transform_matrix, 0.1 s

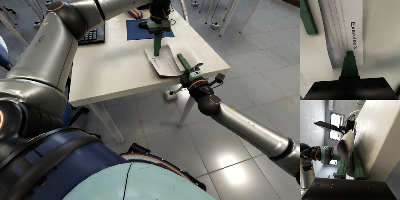R 522 133 768, 70 71 1, 9 -8 -99, 14. L 530 242 753, 0 3 -100, -70 72 2, 0. Camera 101 35 1083, 49 27 -83, 49 -87 0
right matrix: 0.703 0.094 0.705 0.522 -0.700 -0.085 0.709 0.133 0.127 -0.992 0.006 0.768; gripper: 0.014
left matrix: -0.716 -0.698 -0.002 0.530 -0.698 0.715 0.026 0.242 -0.017 0.020 -1.000 0.753; gripper: 0.000

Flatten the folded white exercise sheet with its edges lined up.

right matrix: 0.703 0.095 0.705 0.523 -0.699 -0.086 0.710 0.133 0.128 -0.992 0.006 0.767
left matrix: -0.716 -0.698 -0.004 0.530 -0.698 0.716 0.026 0.243 -0.015 0.022 -1.000 0.750
